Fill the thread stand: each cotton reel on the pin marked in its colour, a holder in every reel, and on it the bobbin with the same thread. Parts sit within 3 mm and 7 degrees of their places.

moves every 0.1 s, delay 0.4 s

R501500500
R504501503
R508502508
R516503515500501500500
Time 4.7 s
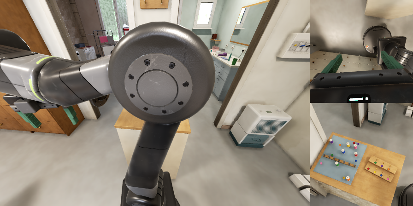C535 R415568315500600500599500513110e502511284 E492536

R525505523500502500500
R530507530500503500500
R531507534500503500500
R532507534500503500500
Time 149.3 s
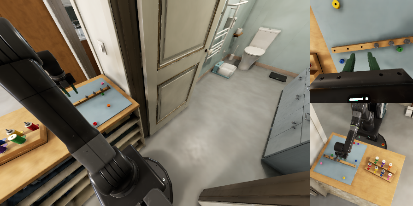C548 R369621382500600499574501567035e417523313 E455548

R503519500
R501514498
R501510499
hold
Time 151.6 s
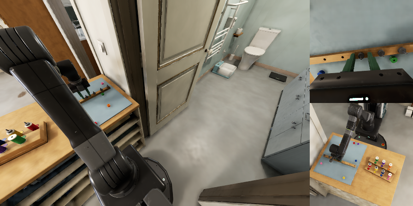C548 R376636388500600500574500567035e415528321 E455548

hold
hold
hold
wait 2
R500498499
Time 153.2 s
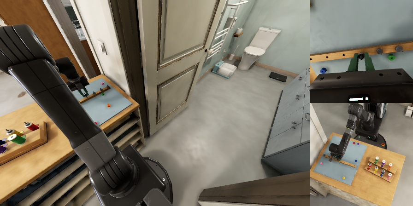C548 R376631388500600500574500567017e416526319 E455548

R477466475
R471477468
R468488464
R466495461
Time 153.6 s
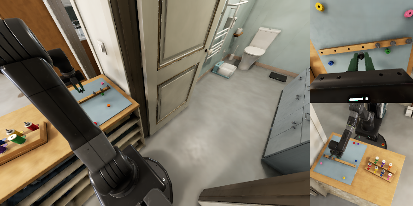C548 R373617385500600500574500567017e419522313 E455548

R465497459
R465499460
R464500461
R463501461
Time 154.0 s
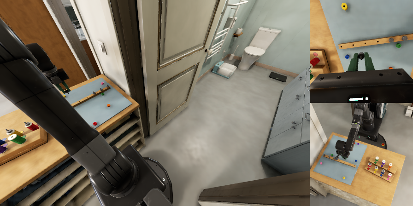C548 R359610370500600500574500567017e416520305 E455548

R463501460
R463501459
R463499459
R464499459
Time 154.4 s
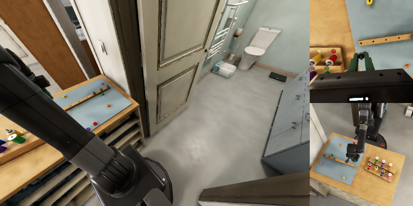C548 R343610353500600500574500567017e411521298 E455548

R465499460
R466498461
R467497461
R467497461
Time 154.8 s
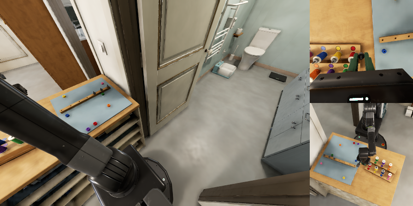C548 R327611336501600500574499567017e403524292 E455548

R468498460
R469500461
R470501463
R472501467
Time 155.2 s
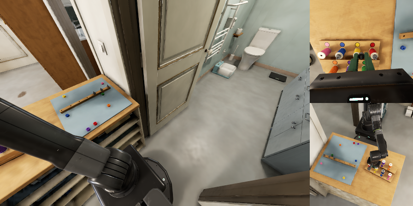C548 R312610319501600500574500567017e395528285 E455548

R474500471
R477502475
R481505480
R487510486
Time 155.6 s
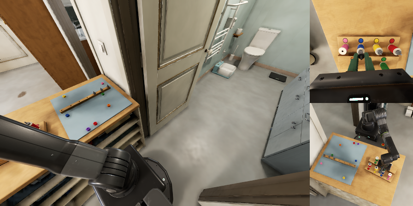C548 R298610303501600500574500567017e386535279 E455548

R493513492
R498512496
R501508499
hold
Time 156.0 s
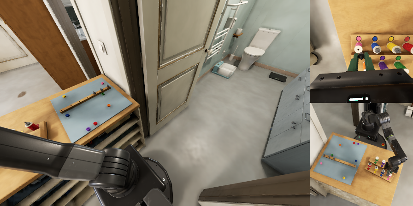C548 R289613294500600500574500567017e379541275 E455548

hold
R501499500
hold
hold
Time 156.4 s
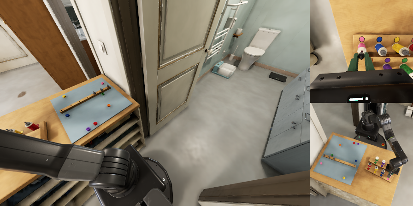C548 R289617293500600500574500567017e378542275 E455548

hold
R502499501
R503499501
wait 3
R501501500
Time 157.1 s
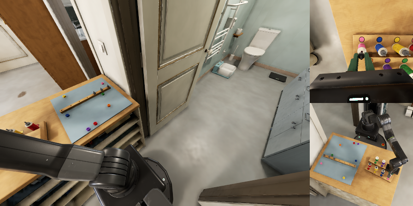C548 R289617293500600500574500567017e378542275 E455548

R502502500
R502503500
R501503500
R501503500
hold
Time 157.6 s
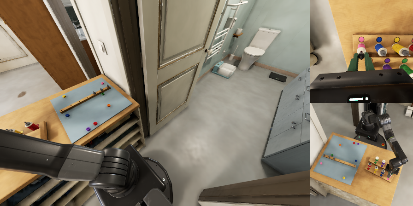C548 R289618293500600500574500567017e378542275 E455548

R502501499
R502502499
R502503500
R502503501
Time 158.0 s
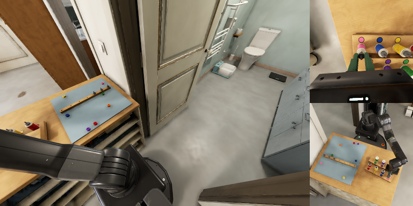C548 R289619293500600500574500567017e378543275 E455548

R501502501
R501502500
R501502500
R502502500
